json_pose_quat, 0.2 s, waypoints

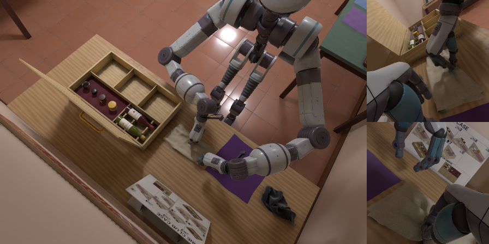R 672 30 852, 1 0 -100, 99 14 1, 0, tips 22 51 154, 30 61 154, 6 63 155. L 762 178 914, 0 0 -100, -16 99 0, 41, tips 21 -27 153, 30 -88 154, 6 -88 154. Base. Camera 1156 166 2197, -36 -18 -91, -59 80 8
{"right": {"position": [0.672, 0.030, 0.852], "rotation": [0.003, 0.655, 0.756, 0.005], "gripper": 0.000, "thumb": [0.022, 0.051, 0.154], "index": [0.030, 0.061, 0.154], "middle": [0.006, 0.063, 0.155]}, "left": {"position": [0.762, 0.178, 0.914], "rotation": [0.001, -0.080, 0.997, 0.001], "gripper": 0.041, "thumb": [0.021, -0.027, 0.153], "index": [0.030, -0.088, 0.154], "middle": [0.006, -0.088, 0.154]}, "base": [0.000, 0.000, 0.000]}

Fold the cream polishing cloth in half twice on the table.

{"right": {"position": [0.675, 0.031, 0.844], "rotation": [0.006, 0.658, 0.753, 0.008], "thumb": [0.026, 0.090, 0.135], "index": [0.028, 0.037, 0.142], "middle": [0.007, 0.048, 0.147]}, "left": {"position": [0.762, 0.178, 0.913], "thumb": [0.022, -0.028, 0.153], "index": [0.029, -0.089, 0.154]}}
